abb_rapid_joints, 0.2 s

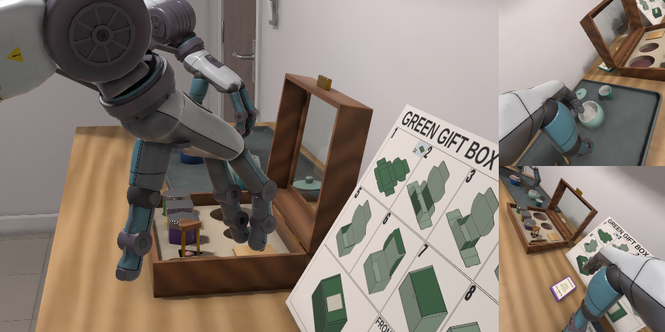R joints 95 88 -48 99 105 -70 -22, 647 -564 165, 0 0 -100, 85 53 0, 119, tips 21 -14 152, 30 130 154, 6 130 155. L joints 146 57 -114 106 88 -47 21, 782 235 103, 1 -1 -100, -87 50 -1, 61, tips 21 -17 153, 30 -98 155, 5 -99 154. Torso joints 351. Base. Camera 582 -1235 423, 17 95 -26, 98 -17 1
T_ROB_R: MoveAbsJ [95.2,88.2,-47.9,99.3,104.7,-70.2,-21.7], vmax, fine, tool0;
T_ROB_R: g_MoveTo 119.0;
T_ROB_R: Set_thumb [21.3,-13.5,151.9];
T_ROB_R: Set_index [29.9,129.6,153.6];
T_ROB_R: Set_middle [5.8,130.3,154.5];
T_ROB_L: MoveAbsJ [146.2,57.4,-114.3,105.6,88.4,-46.6,20.7], vmax, fine, tool0;
T_ROB_L: g_MoveTo 61.5;
T_ROB_L: Set_thumb [21.1,-16.8,153.4];
T_ROB_L: Set_index [29.7,-98.5,154.6];
T_ROB_L: Set_middle [5.2,-98.9,154.3];
Set_torso [350.6];
Set_base [0.0,0.0,0.0];

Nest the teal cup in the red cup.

T_ROB_R: MoveAbsJ [95.5,88.2,-47.6,99.2,104.8,-70.5,-21.6], vmax, fine, tool0;
T_ROB_R: Set_thumb [21.3,-13.4,152.0];
T_ROB_R: Set_index [30.0,129.5,153.6];
T_ROB_R: Set_middle [5.7,130.2,154.5];
T_ROB_L: MoveAbsJ [146.5,53.2,-114.6,104.9,87.0,-45.8,25.0], vmax, fine, tool0;
T_ROB_L: g_MoveTo 61.6;
T_ROB_L: Set_thumb [21.3,-16.2,153.4];
T_ROB_L: Set_index [29.7,-98.7,154.6];
T_ROB_L: Set_middle [5.3,-99.0,154.3];
Set_torso [346.8];
